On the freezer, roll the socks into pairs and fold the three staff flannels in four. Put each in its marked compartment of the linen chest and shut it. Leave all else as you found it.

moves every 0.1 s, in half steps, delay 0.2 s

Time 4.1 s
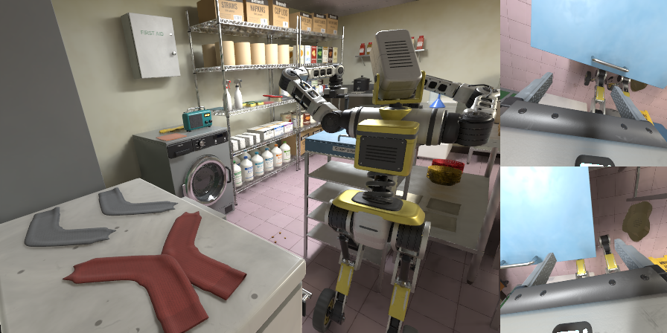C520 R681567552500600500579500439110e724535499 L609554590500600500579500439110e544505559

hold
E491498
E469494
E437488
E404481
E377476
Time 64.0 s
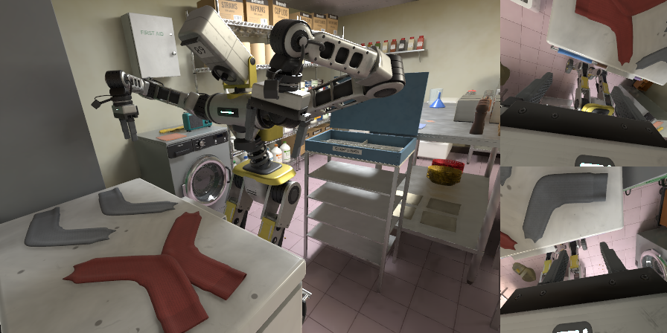C520 R381548484501600500428500570060e379505555 L508537386480596519419473552110e578503409

L488520522518506510500e498566477
L480520522517510509500e489566472
L471518525517512509500e479558467
L461518521514512509500e468554464
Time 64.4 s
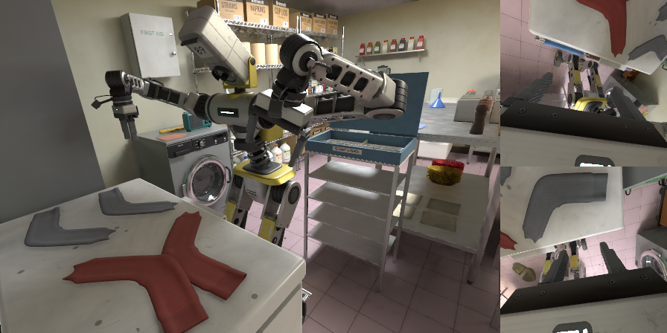C520 R381548484501600500428500570060e379505555 L506541390473591532423460549110e580517406

Re500502500 L450516515511512506500e457550458
L438516510507512504500e443540452
L424516507503510503500e429528449
L414516506500508500500e423516452
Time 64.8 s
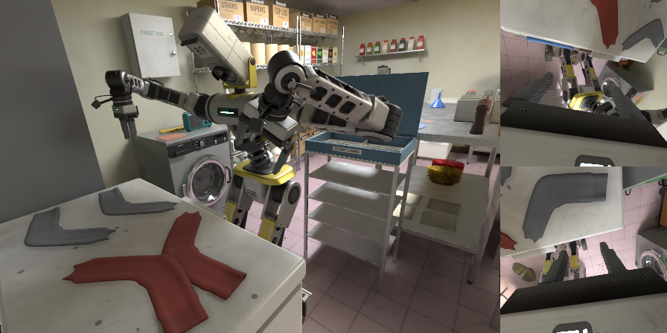C520 R381548484500600500428500570060e379505555 L498545394472586543430451552110e574529399

L408514503494504497500e419508456
L402512503490504496500e417494460
L402510503486502494500e414480466
L407506504480502494500e414470472
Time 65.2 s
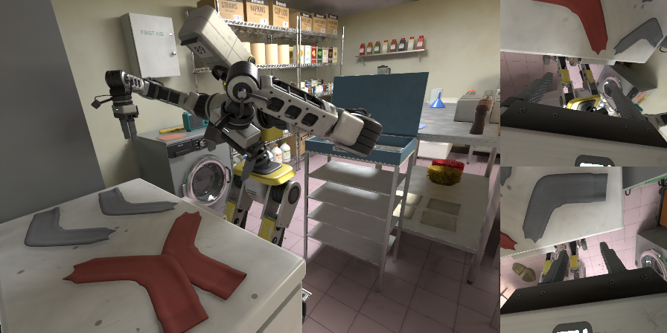C520 R381548484500600500428500570060e379505555 L478548395475587543432453556110e557533388

Re500500500 L414504506476500493500e418462482
L421502504473500492500e425454489
L428500503472500494500e431454495
L436496500472498494500e439454500
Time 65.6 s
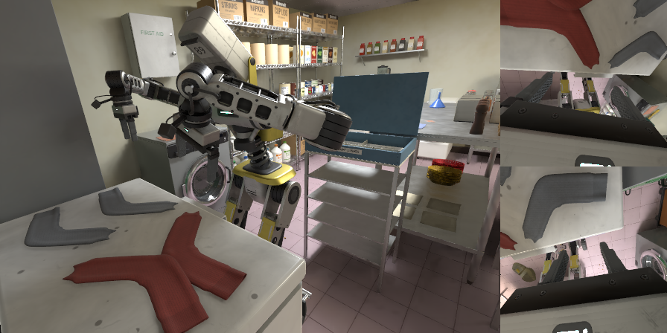C520 R381548484500600500428500570060e379505555 L459550397481594530431466564110e538527382

L446494499473498495500e448450506
L455494496473498495500e455448511
L460492494475498497500e462452512
L468490492476496498500e467462512
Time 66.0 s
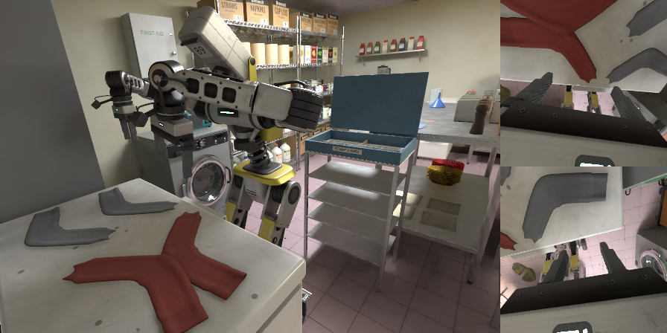C520 R381549484501600500428500570060e379505555 L446549397486599510429483568110e523516382

L475492494479496498500e474470511
L482492493483498500500e480472511
L486492494487500498500e486478508
L490496496492500500500e491488506
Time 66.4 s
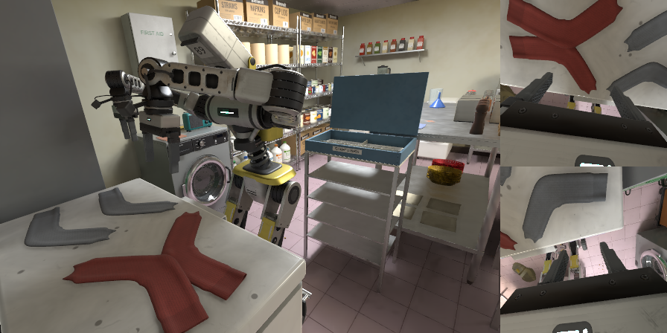C520 R381548484500600500428500570060e379505555 L439547395488599492427496568110e516508385

hold
hold
hold
hold
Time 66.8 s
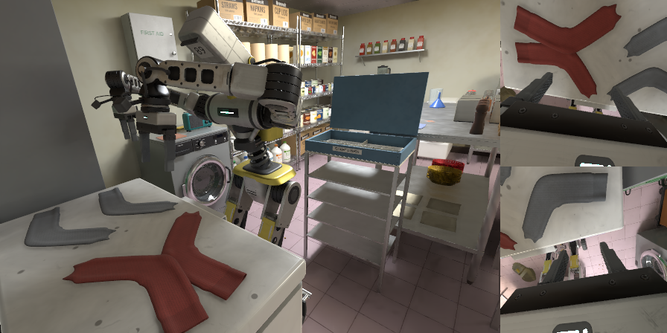C520 R381549484501600500428500570060e379505555 L437547394488598487427500568110e513504386

R499500499500504500500 L496502501
R496502496500510500500 L491504503500500500496
R490504493497520500500 L484508504499500501500
R486506488496530499503 L479512504499500501494
R483508486496534499500 L474516505499500501500
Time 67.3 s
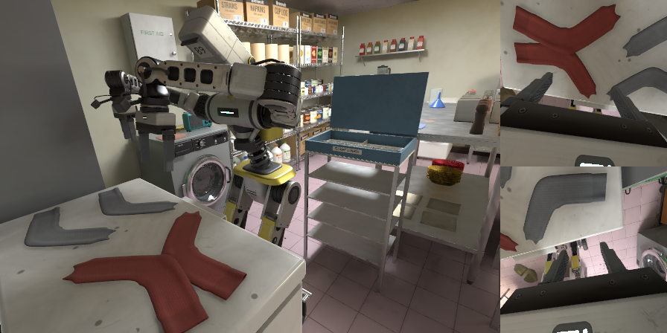C520 R380549483501600500431500572060e379505555 L436547395488598487427500568109e513505386

R483510486497532500496 L473516507497500503497
R485510487496532501500 L473514507
R485508487496534501500 L476514507499500501497
R482508487497534500500e500494494 L476516507499500501500
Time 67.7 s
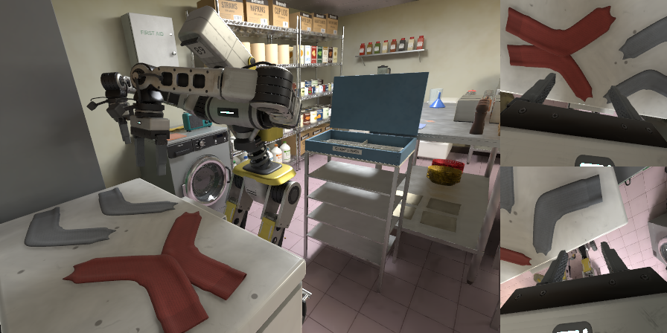C520 R377550481501600497449503586058e378506554 L431550396486598486427500568100e508506387

R482508484496532499500e500494494 L474518505497500503497
R480508486494532500500e500496494 L476518504
R480512488496532501503 L477516505497500503497
R480512488496532501500 L477516505
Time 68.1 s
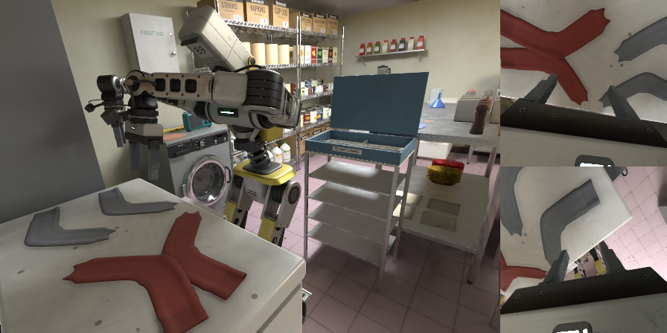C520 R373552478500600494472505596058e378505552 L426553397485598484427500568094e504507388

R482512487497532500495 L476516504499500501497
R480510486496532499500 L474516505499500501500
R479510484494534500500 L476516507497500503497
R480510486496534501500 L476516507497500503500
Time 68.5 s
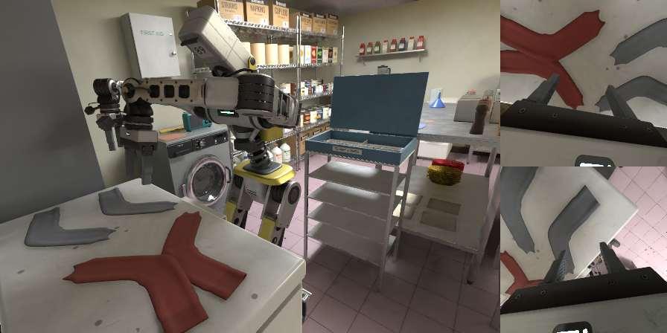C520 R369555475498600492496508600055e378505551 L421557398484597483427500568088e499508389

R482512487497532500500 L476514507497500503497
R479512487497532500500 L477514505
R479512487496532501503 L476514504499500501497
R479514487494532500500 L477516502497500503500
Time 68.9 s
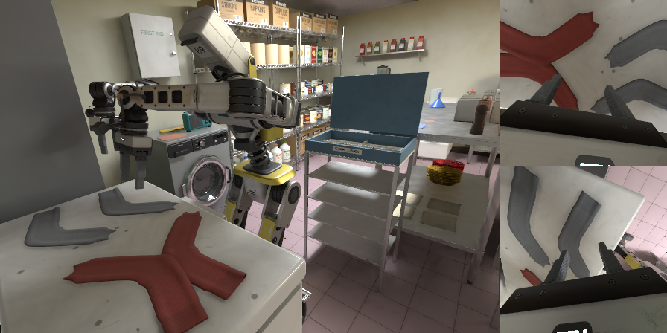C520 R365557472495599490521511597055e377506549 L415560400482597481427500568082e494510391

R479516487496532499495 L479516504497500503497
R478514485497534500500e499494484 L479516504
R479512484496534501500 L479516504499500501497
R478512483496532501500 L479516504497500503500
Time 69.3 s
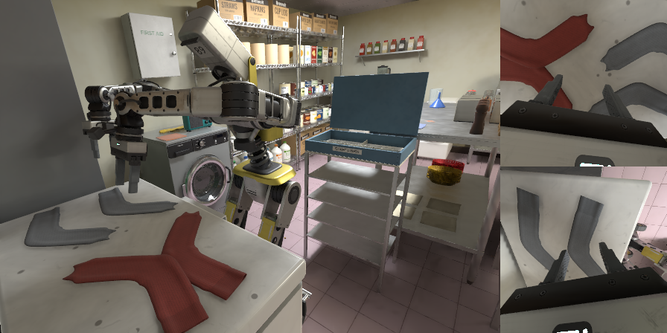C520 R360560469493599488544514589052e377507547 L411564401481596480427500568076e490511393

R478514485496532501500 L479516504497500503497
R478514485494532500500 L479516504
R478514485496532499503 L482516504499500501500e484504510
R478514485496532499500 L480516503497500503500e487500510
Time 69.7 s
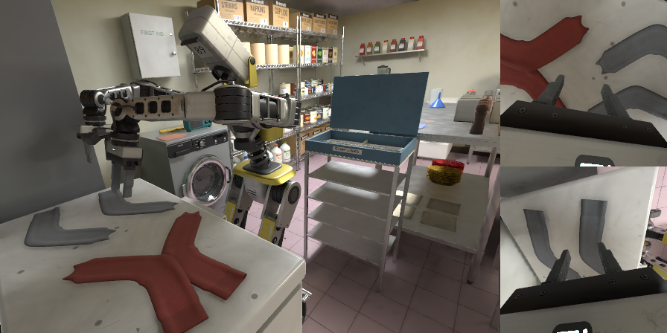C520 R355563466489599488565516574052e376506543 L406567402480595478427500568070e486513394

R479516484493532498500 L480516500497500503496
R478516485492532497494 L479516501
R479516484492532497500 L480518503499500501500
R478516483492532497500 L482518504
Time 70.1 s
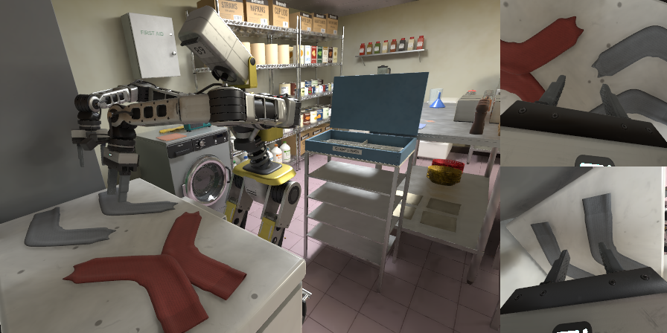C520 R350566462488598487581518556055e375507539 L402571402479595477427500568066e483514397

R478516483493532498500 L482518504499500501497
R476516484493532498500e500500483 L482516504499500501507
R476518484492532497500 L482518504499500501500
R473516484492532497500 L483518503497500503500
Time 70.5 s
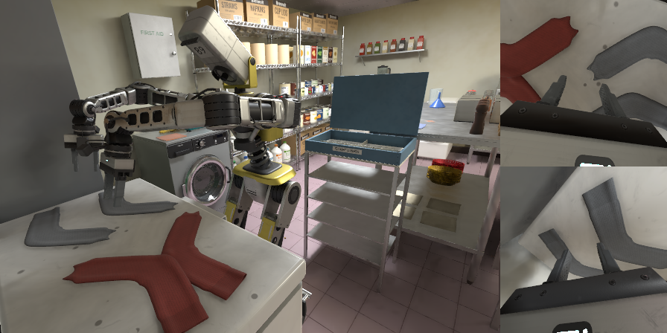C520 R345570459486598484592518533049e375509536 L397574403478594476427500568063e479517399

R473518484492530497503 L480518503497500503496
R475518483493530498500 L480518503
R475520483493532498500 L483518503499500501500
R475522483492532497496 L483518503
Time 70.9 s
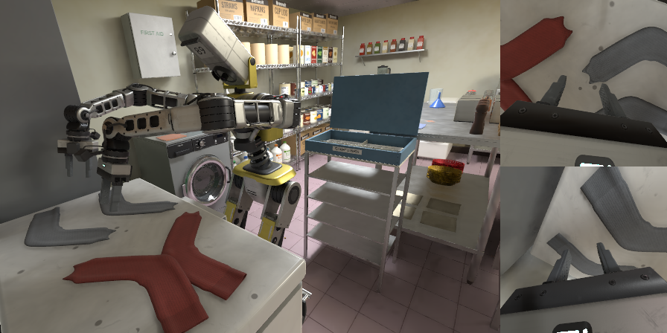C520 R340573455484597482598518509049e374510532 L393578403477594474427500568059e476519401

R473522484492532497495 L482518501499500501496
R473522484493532498500 L480518503
R475522483493532498500 L482518501499500501500
R475524483492532497500 L483516503497500503500
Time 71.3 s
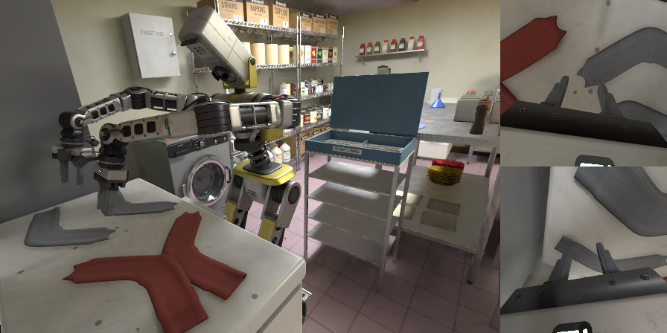C520 R334578452482596480598515485047e374513527 L389582404476593474427500568055e473522404

R473524484492532497500 L483518503497500503497
R472522483493532498500 L484518504
R472524483493532498500 L486518503499500501500
R473524484492532497500 L486516500
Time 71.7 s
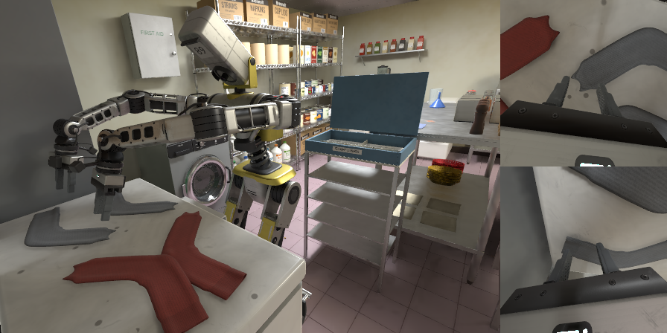C520 R328583448479596480591512461047e374516521 L385586404475593472427500568052e470525407

R473524484490532498503 L484518501499500501496
R472526483492532500500 L483520500
R471526484493532498496 L483520500499500501500
R469526483492532497500 L486518500497500503500
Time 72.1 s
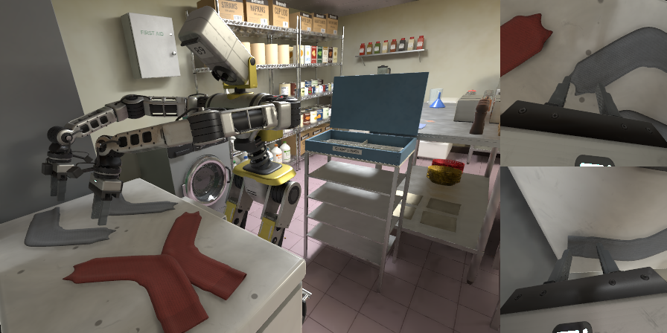C520 R322588445476595479579507439050e375521514 L382590405474592471427500568048e467528410

R472524483492530497500 L486516503497500503497
R479518487496522499500 L489512500499500501507
R489512491497514500500 L493508501
R496506496
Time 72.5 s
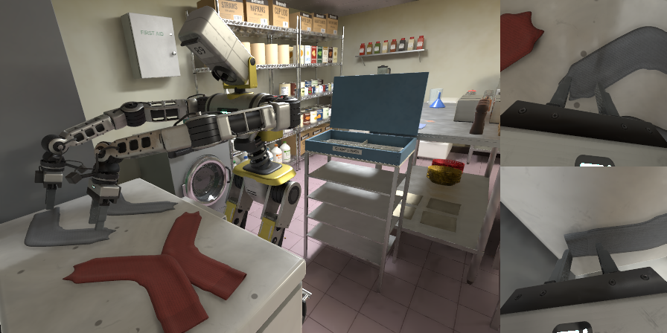C520 R316594441473594480562501422046e378528505 L379594405473591470427500568045e464531414

hold
L500500500
hold
hold
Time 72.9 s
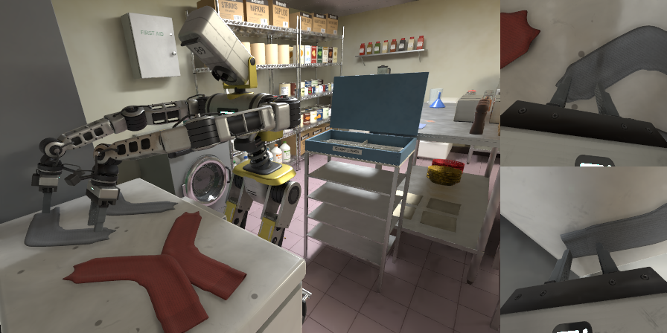C520 R315596440472594481557500418046e380530501 L378595405473591470427500568045e464532415

hold
R499502499 L499504499
R499506499 L494508497
R501514496 L490514496501502501500
R500518494 L490518496
R500514494 L494518494
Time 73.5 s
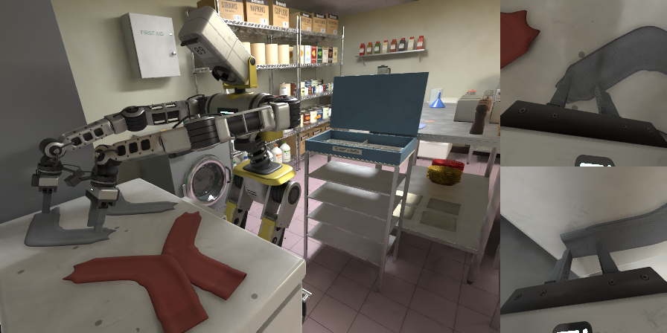C520 R315596440472594481558500418046e380531501 L377596405473591470427500568045e463533416

R499508496 L496512496
hold
hold
R500500500
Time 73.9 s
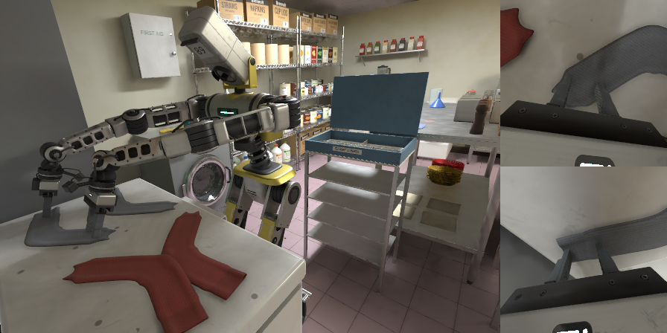C520 R314599439472594481558500418046e382534498 L376599404472591471427500569045e462535418

hold
L500500500
R500502500 L500502500
R500506500 L500506500
R500508500 L500508500
R500508500 L500508500
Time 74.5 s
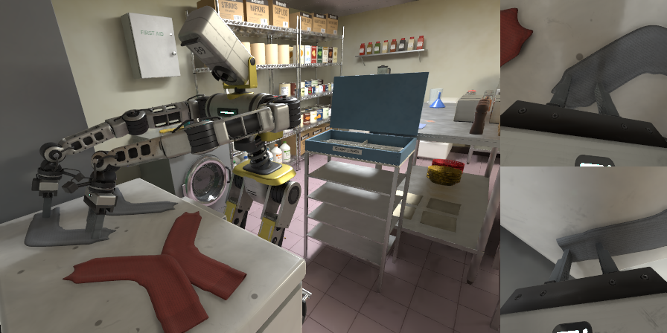C520 R314599439472594481558500418046e382534498 L376600404472591471427500569045e462536418

R501508499 L500508500
R501510499
hold
L500510500
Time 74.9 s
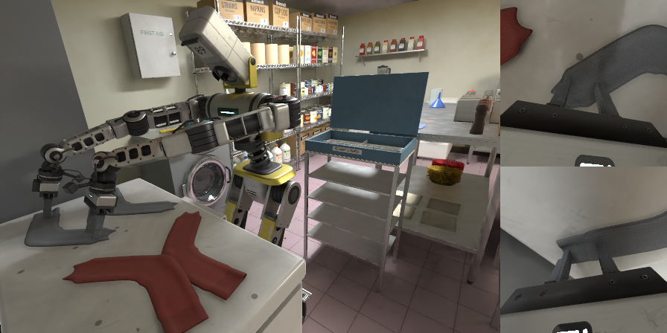C520 R314600439472594480557500418046e382535497 L376600404472591470427500569045e462536418

R500510500
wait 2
R500510500500502500491 L500510500501500499493
R501510499 L499508501
R503510497501500499494 L497508503501500499493
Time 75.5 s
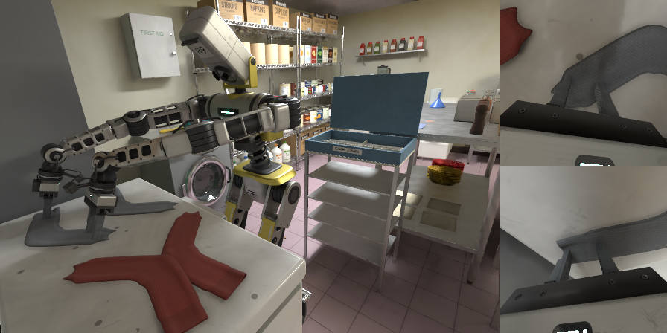C520 R314600439472594480558500418046e382535497 L376600404471591470427500569045e462536418

R504510496 L496510504
R504510496500500497496 L496510504500500500496
R504510496 L496508504
R503510497501500499494 L496508504501500499494
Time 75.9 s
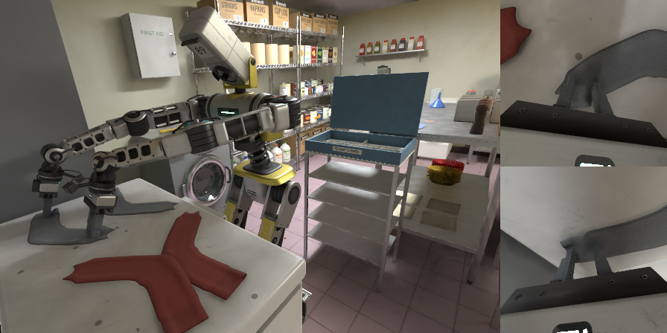C520 R315600438471594481557500418033e382535497 L375600404472591470427500568032e461536419

R504510496 L496508504
R504510496500500500495 L497510506500500500496
R506510494 L497508506
R504510496501500499495 L496508504501500499494
